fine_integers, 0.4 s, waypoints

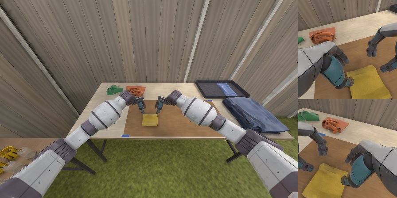R 715 -75 888, -14 37 -92, 99 0 -15, 49, tips 21 23 153, 30 93 155, 6 93 154. L 714 47 888, -14 -37 -92, -99 0 15, 50, tips 21 -23 153, 30 -94 154, 6 -93 154. Base. Head 0 42. Camera 118 0 1550, 74 0 -67, 0 -100 0
71511,-7451,88789,-19759,-19264,-2265,4921,2131,2317,15323,3032,9260,15486,574,9297,15445,71444,4697,88794,19746,-19244,2290,5021,2116,-2292,15320,2977,-9366,15426,581,-9340,15426,0,0,0,-12,7323

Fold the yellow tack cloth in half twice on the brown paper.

69896,-6201,87623,-19842,-19907,-4296,6340,2132,1666,15323,3030,9926,15483,576,9963,15442,69818,3517,87639,19779,-19944,4321,6387,2117,-1592,15320,2975,-9943,15424,582,-9989,15423,1,-1,0,-12,7308
